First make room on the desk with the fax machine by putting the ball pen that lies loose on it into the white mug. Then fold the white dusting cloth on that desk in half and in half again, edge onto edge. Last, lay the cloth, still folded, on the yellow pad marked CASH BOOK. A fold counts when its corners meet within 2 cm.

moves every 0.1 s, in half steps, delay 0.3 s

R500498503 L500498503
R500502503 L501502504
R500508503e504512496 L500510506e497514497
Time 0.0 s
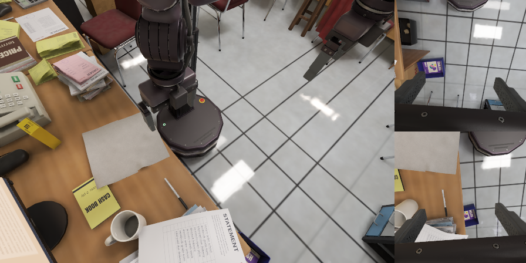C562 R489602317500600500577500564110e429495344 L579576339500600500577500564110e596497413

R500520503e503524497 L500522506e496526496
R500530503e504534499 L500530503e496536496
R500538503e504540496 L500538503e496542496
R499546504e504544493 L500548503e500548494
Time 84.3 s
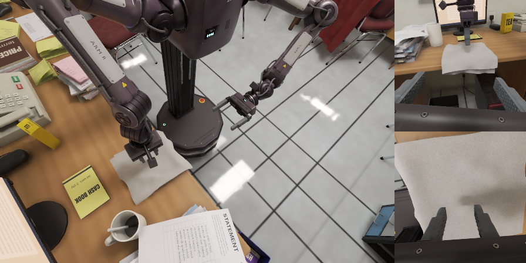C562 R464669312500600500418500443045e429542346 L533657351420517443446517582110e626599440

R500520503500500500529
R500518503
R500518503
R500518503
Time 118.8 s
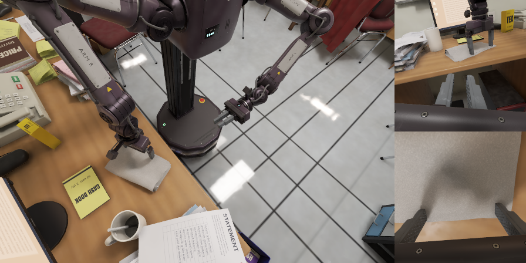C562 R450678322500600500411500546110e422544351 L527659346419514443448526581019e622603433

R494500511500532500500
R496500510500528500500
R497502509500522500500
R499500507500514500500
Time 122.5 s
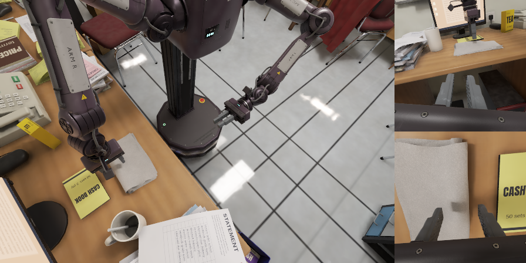C562 R433671302500600500424500435055e434538346 L527659346419514443448526581019e622603433

R500510503
R500502503
hold
hold
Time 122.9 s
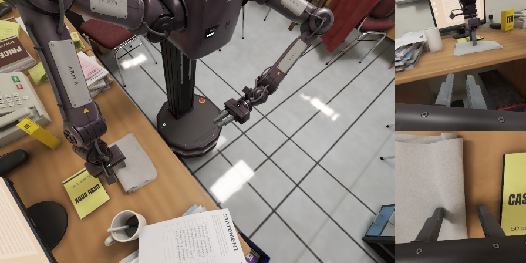C562 R432678302500600500424500435055e432543343 L527659346419514443448526581019e622603433

hold
R506500508500500500495
R511498511
R514498514
R514500514
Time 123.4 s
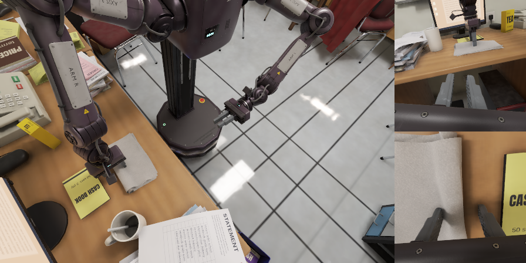C562 R432678302500600500424500435055e432543343 L527659346419514443448526581019e622603433

R513500513499500501495
R513498513
R507500510500500500495
hold
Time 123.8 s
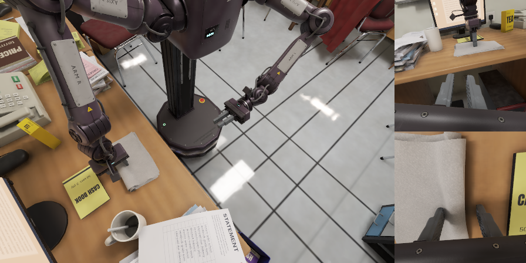C562 R435678304500600500424500435045e433542343 L527659346419514443448526581019e622603433

R499500501500500500495
hold
R499498501500500500495
hold
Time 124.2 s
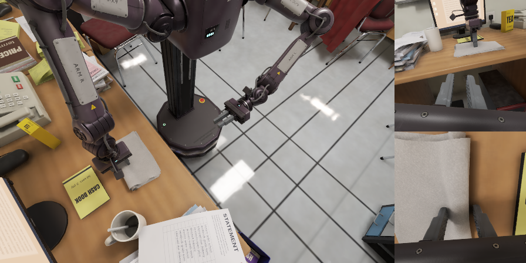C562 R437678305500600500424500435035e433542343 L527659346419514443448526581019e622603433

R499500501499500501495
hold
R500498503500500500495
hold
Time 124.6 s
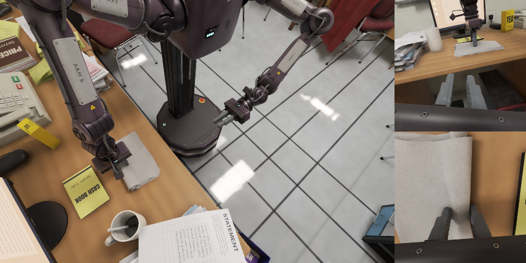C562 R436678305500600500424500435025e433542343 L527659346419514443448526581019e622603433

R499500501499500499495
hold
R500498503499500501495
hold
